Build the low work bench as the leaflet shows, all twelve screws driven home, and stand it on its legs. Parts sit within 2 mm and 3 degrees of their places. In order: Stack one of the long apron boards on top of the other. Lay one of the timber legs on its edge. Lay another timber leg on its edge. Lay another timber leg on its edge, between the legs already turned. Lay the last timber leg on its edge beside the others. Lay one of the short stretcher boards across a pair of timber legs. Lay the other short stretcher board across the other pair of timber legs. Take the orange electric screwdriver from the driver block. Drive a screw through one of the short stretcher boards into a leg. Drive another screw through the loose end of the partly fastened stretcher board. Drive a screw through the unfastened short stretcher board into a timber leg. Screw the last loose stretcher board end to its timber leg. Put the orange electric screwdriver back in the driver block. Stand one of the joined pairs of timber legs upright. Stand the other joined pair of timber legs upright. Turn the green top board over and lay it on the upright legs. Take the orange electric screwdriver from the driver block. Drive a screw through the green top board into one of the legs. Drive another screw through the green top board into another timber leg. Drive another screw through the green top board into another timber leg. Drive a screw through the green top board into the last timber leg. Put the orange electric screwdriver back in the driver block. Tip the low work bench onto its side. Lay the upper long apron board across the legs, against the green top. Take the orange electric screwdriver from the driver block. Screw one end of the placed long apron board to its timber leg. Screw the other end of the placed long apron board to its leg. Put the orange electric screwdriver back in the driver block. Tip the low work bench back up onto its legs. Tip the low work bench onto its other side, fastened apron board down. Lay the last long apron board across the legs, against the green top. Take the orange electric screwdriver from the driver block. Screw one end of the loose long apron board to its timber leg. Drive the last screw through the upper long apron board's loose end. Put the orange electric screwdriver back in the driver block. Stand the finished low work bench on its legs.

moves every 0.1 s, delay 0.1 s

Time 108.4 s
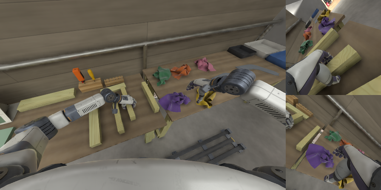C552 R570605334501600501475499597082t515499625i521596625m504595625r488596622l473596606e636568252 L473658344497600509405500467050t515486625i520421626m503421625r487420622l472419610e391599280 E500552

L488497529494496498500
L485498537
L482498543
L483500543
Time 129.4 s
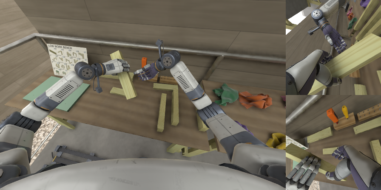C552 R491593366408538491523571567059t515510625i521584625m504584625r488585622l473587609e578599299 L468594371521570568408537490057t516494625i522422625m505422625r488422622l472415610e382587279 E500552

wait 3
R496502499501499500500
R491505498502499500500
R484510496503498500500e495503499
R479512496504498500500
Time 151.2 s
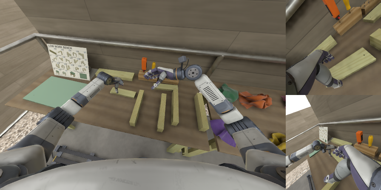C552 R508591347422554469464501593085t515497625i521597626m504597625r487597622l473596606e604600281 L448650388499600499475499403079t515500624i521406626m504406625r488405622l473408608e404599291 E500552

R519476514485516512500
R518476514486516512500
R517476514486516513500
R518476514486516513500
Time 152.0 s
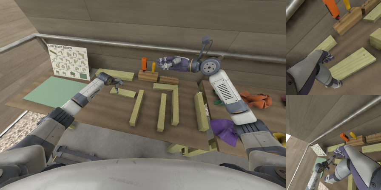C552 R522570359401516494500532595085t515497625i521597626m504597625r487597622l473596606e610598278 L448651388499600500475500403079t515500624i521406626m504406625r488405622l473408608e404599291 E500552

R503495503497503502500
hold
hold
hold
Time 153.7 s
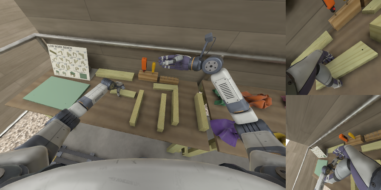C552 R524567361401512499503537593085t515497625i521597626m504597625r487597622l473596606e610597278 L449664389499600500475500403079t515500624i521406626m504406625r488406622l473408608e409602291 E500552

Lt500495500i500503500m500505500r500505500l499504500
Lt500495500i500503500m500505500r500505500l499499499
Lt500495500i500503500m500505500r500505500l499498498
Lt500496500i500503500m500505500r500505500
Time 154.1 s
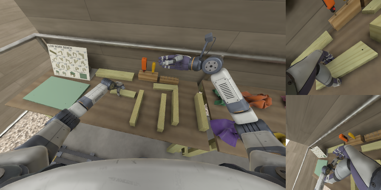C552 R524567361401512499503537593085t515497625i521597626m504597625r487597622l473596606e610597278 L449664389499600500475500403067t515494624i521411626m504413625r488413622l473417611e409602291 E500552

Lt499500500i500503500m500505500r500505500
Lt500501500i500503500m500501500r500505500l500503500
Li500503500m500499500r500499500l500506500
Li500504500
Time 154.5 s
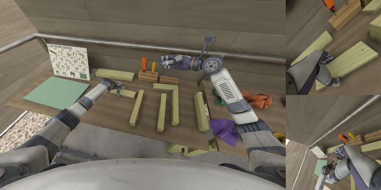C552 R524567361401512499503537593085t515497625i521597626m504597625r487597622l473596606e610597278 L449664389499600500475500403064t515494624i521414626m504416625r488417622l472417609e409602291 E500552

Ll500504500
Li500504500l500505500
Lt500489500m500503500r500501500l500497500
Lt502468495i499514498m500509498r500504500
L500498500t504450486i499524495m500514497r500506499
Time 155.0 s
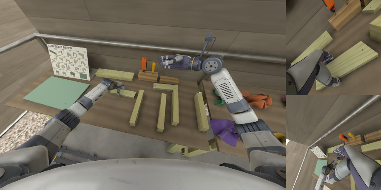C552 R524567361401512499503537593085t515497625i521597626m504597625r487597622l473596606e610597278 L449664389499600500475499403060t515492624i521417626m504416625r488416622l472421609e409602291 E500552

L500495500t505448483i499529494m500515497r500507499
L500487500t504447481i499533492m501519496r500508499l500502500e493494502
L500477499l500504500
L500465499
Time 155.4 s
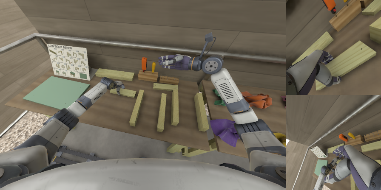C552 R524567361401512499503537593085t515497625i521597626m504597625r487597622l473596606e610597278 L449661389499600500475499403057t516489625i520417625m504417625r487417621l472420609e408602291 E500552

L502456499500500499500
L503452498499499497500
R500500500 L506452495497498493500
L508456491495497488500
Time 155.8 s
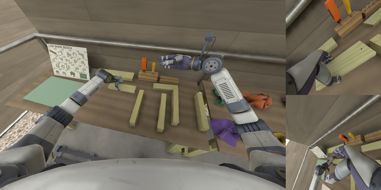C552 R524567361401512499503537593085t515497625i521597626m504597625r487597622l473596606e610597278 L450646388500600500475500403057t516489625i520417625m504417625r487417621l472422609e403597292 E500552

L511462487494495483500
L512467485493494479500
L514472484492493477500
L515474484492493476500t502447480
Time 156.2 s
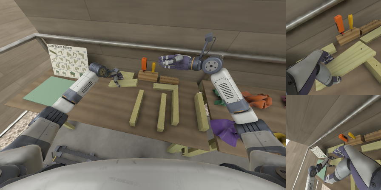C552 R524567361401512499503537593085t515497625i521597626m504597625r487597622l473596606e610597278 L455630383522597493481497402057t516489625i520417625m504417625r487417621l472423609e399595290 E500552

L515474484491493475500e493505489
L515474484491493475500
L516475483491492475500
L517477483492492475500
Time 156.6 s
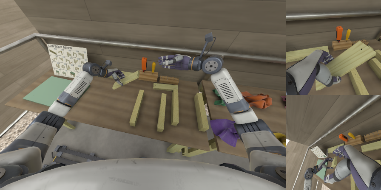C552 R524567361401512499503537593085t515497625i521597626m504597625r487597622l473596606e610597278 L463617376558580486490490401057t516489625i520417625m504417625r487417621l472423609e396598286 E500552

L517477483492492475500
L517478483492493476500t502448481
L517478482491493475500
R497500500 L517478482491493475500
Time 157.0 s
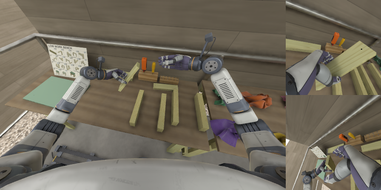C552 R524567361401512499503537593085t515497625i521597626m504597625r487597622l473596606e610597278 L471607369583555486496481402057t515489625i520417625m504417625r487417621l472423609e396604280 E500552

R492501500 L517478482492493475500
R483502500 L518478481492493475500
R474504500 L518478479492493475500
R468505500 L518478479492493476500
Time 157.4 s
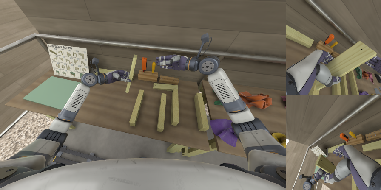C552 R519568361401512499503537593085t515497625i521597626m504597625r487597622l473596606e609598279 L478597361597521491498471404057t515489625i520417625m504417625r487417621l472423609e399611272 E500552

R466505499 L516480482493493479500
R471503499 L513485488495495484500
R479502500 L509489492497497489500
R488501501 L505494496498498493500t502447480i501532492
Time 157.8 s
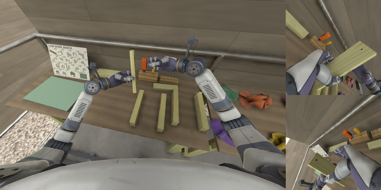C552 R507570361401512499503537593085t515497625i521597626m504597625r487597622l473596606e601600284 L484589355600494499497463407057t515489625i520417625m504417625r487417621l472423609e404618264 E500552

R495500500 L502497498
hold
hold
R500500500
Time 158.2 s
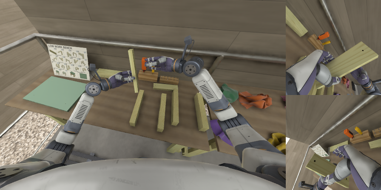C552 R505570361401512499503537593085t515497625i521597626m504597625r487597622l473596606e599601285 L485588354599490500496462408057t513490624i522418625m504417625r488416621l472423609e406620262 E500552

hold
R496501500
R491502499
R484504498500501500500
R479505497 Lt506447481i499531493m500518496
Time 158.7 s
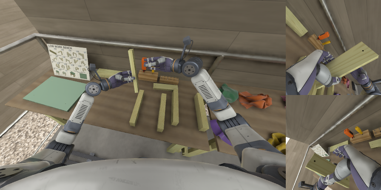C552 R503570361401512499503537593085t515497625i521597626m504597625r487597622l473596606e598602286 L485588355600490500496462408057t513490624i522418625m505417625r488416621l472423609e405620262 E500552

R477506497
R477505497
R479504499
R481503499
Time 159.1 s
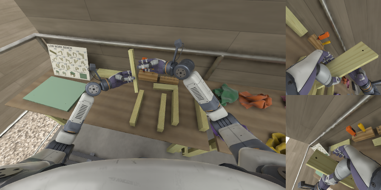C552 R494572360401512500504537593085t515497625i521597626m504597625r487597622l473596606e592604288 L485588355600490500496462408057t513490624i522418625m504417625r488416621l472423609e406620262 E500552

R485502500
R489501500 Lt507447481
hold
hold
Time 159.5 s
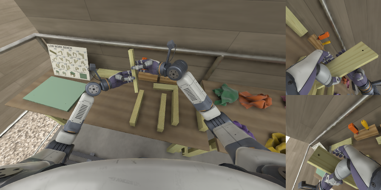C552 R488573360401512500504537593085t515497625i521597626m504597625r487597622l473596606e587606289 L485588355600490500496462408057t514490624i522418625m504417625r488416621l472423609e406620262 E500552

hold
Rt500505500i500495500m500494500r500494500l500494502
Rt500511500i500489500m500488500r500488500l500488503
Rt500511500i500489500m500488500r500488500l500487502
